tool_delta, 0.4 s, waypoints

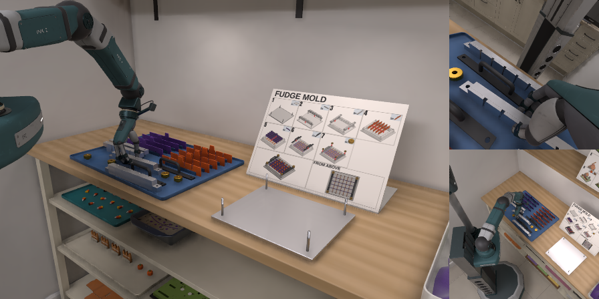R -312 428 1143, 30 95 6, -58 23 -78, 15, tips 15 34 123, 23 64 125, 6 64 124. Base. Camera 1309, 0 33 95, 100 0 0

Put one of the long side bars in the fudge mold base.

R502497490500500500485t503523491i498487496m500489495
